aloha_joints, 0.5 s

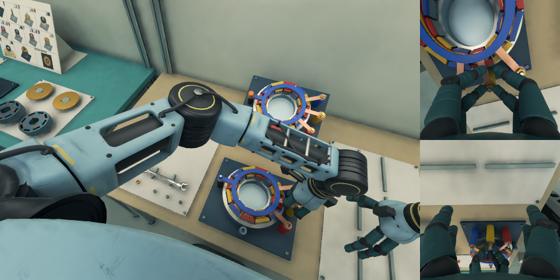R joints 81 86 -106 123 -92 60 36, 351 -291 987, 0 26 -97, -100 1 0, 112, tips 19 -66 132, 19 66 131, -19 66 131, -19 -66 131. L joints 75 -14 -102 73 77 -83 -109, 359 -134 971, 2 9 -100, 95 -32 -1, 8, tips 19 12 131, 19 -13 131, -19 -13 131, -19 12 131. Torso joints 843. Base. Camera 118 24 1531, 51 21 -83, 38 -93 0
[1.317, -0.239, -1.781, 1.271, 1.349, -1.444, -1.909, 0.08, 0.019, 0.012, 0.131, 0.019, -0.013, 0.131, -0.019, -0.013, 0.131, -0.019, 0.012, 0.131, 1.406, 1.494, -1.851, 2.150, -1.614, 1.049, 0.622, 1.00, 0.019, -0.066, 0.132, 0.019, 0.066, 0.131, -0.019, 0.066, 0.131, -0.019, -0.066, 0.131, 0.843, 0.000, 0.000, 0.000]

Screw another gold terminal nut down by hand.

[1.338, -0.240, -1.801, 1.280, 1.333, -1.404, -2.354, 0.08, 0.019, 0.012, 0.131, 0.019, -0.013, 0.131, -0.019, -0.006, 0.128, -0.019, 0.007, 0.129, 1.406, 1.493, -1.851, 2.150, -1.614, 1.049, 0.621, 1.00, 0.019, -0.066, 0.132, 0.019, 0.066, 0.132, -0.019, 0.066, 0.132, -0.019, -0.067, 0.131, 0.843, 0.000, 0.000, 0.000]
